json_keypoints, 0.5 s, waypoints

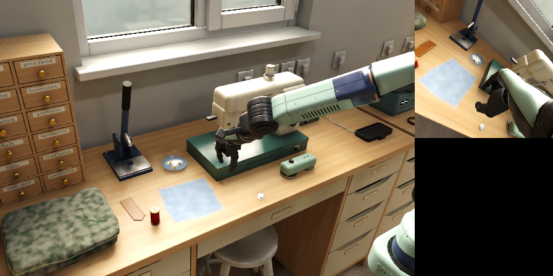R 369 -440 143, 0 1 -100, 1 -100 -1, 21, tips 15 22 124, 15 72 125, 6 44 75, -10 40 66, -21 39 59. Camera 887 263 771, -46 -72 -53, -85 52 3
{"arm": {"points": [369.3, -441.2, 263.3, 369.2, -419.7, 143.5, 369.7, -460.5, 143.1], "thumb": [15.2, 22.1, 124.3], "index": [14.9, 72.0, 125.3], "middle": [6.0, 43.7, 74.6], "ring": [-10.1, 40.4, 66.2], "little": [-21.1, 38.7, 59.4]}}

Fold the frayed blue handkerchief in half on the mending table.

{"arm": {"points": [485.5, -444.1, 214.4, 498.0, -427.5, 94.5, 472.9, -459.9, 94.4], "thumb": [15.2, 22.3, 124.3], "index": [15.6, 71.8, 125.4], "middle": [6.0, 43.8, 74.7], "ring": [-10.2, 40.5, 65.9], "little": [-21.6, 38.5, 59.9]}}
